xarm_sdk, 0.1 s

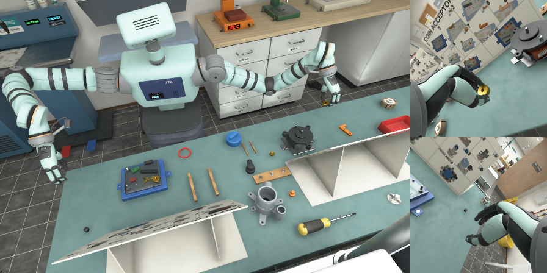R 529 -317 154, 0 0 -100, 99 17 0, 35, tips 12 16 105, 18 63 105, 3 63 106. L 287 688 107, -1 1 -100, -93 -37 0, 17, tips 13 -23 104, 18 -55 105, 3 -50 105. Base. Camera 973 164 738, -67 0 -74, 9 99 -8
right.set_servo_cartesian([528.6, -316.8, 154.0, -179.8, 0.1, 99.6])
right.set_gripper_position(371)
right.move_thumb(12.4, 15.5, 104.7)
right.move_index(17.9, 63.1, 105.2)
right.move_middle(3.3, 63.4, 105.6)
left.set_servo_cartesian([286.7, 688.4, 107.5, 179.9, 0.7, -68.5])
left.set_gripper_position(179)
left.move_thumb(12.9, -23.2, 104.2)
left.move_index(17.6, -55.1, 105.3)
left.move_middle(3.3, -50.4, 105.0)
base.move(0.0, 0.0, 0.0)

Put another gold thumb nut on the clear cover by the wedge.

right.set_servo_cartesian([528.1, -316.7, 154.3, -179.8, 0.0, 99.6])
right.set_gripper_position(370)
right.move_thumb(12.5, 15.3, 104.7)
right.move_index(17.9, 63.2, 105.2)
right.move_middle(3.3, 63.5, 105.5)
left.set_servo_cartesian([311.1, 646.7, 115.7, 180.0, 0.0, -68.7])
left.set_gripper_position(17)
left.move_thumb(14.8, -38.6, 99.2)
left.move_index(16.8, -43.7, 101.3)
left.move_middle(3.6, -47.0, 103.7)
base.move(-0.1, 0.0, 0.0)
